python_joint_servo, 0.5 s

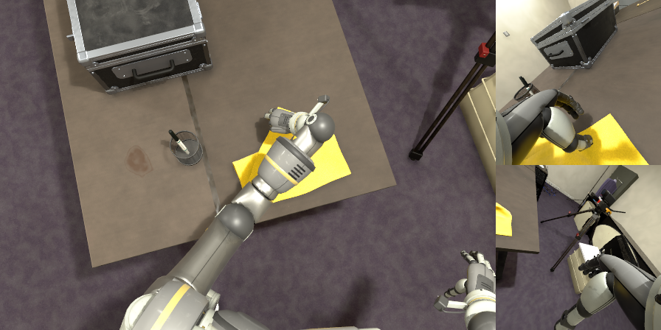R joints 121 84 -81 131 -121 66 -126, 632 -305 254, 0 0 -100, 100 0 0, 81, tips 13 -10 103, 18 89 104, 3 89 105, -11 90 102, -24 88 86. L joints 82 -1 -14 63 -31 -106 109, 811 222 80, 21 4 -98, 21 -98 0, 35, tips 12 -16 105, 20 -63 106, 6 -63 105, -8 -34 56, -18 -33 50. Torso joints 82. Camera 451 115 1181, 17 11 -98, 50 -87 -1
right.servo_j([2.108, 1.468, -1.416, 2.295, -2.104, 1.149, -2.204])
right.gripper.move(0.081)
right.move_thumb(0.013, -0.010, 0.103)
right.move_index(0.018, 0.089, 0.104)
right.move_middle(0.003, 0.089, 0.105)
right.move_ring(-0.011, 0.090, 0.102)
right.move_little(-0.024, 0.088, 0.086)
left.servo_j([1.436, -0.014, -0.247, 1.094, -0.539, -1.852, 1.903])
left.gripper.move(0.035)
left.move_thumb(0.012, -0.016, 0.105)
left.move_index(0.020, -0.063, 0.106)
left.move_middle(0.006, -0.063, 0.105)
left.move_ring(-0.008, -0.034, 0.056)
left.move_little(-0.018, -0.033, 0.050)
torso.move(0.082)

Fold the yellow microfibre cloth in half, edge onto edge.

left.servo_j([1.587, -0.026, -0.325, 0.634, -0.435, -1.592, 2.079])
left.gripper.move(0.036)
left.move_index(0.020, -0.063, 0.105)
left.move_ring(-0.008, -0.034, 0.055)
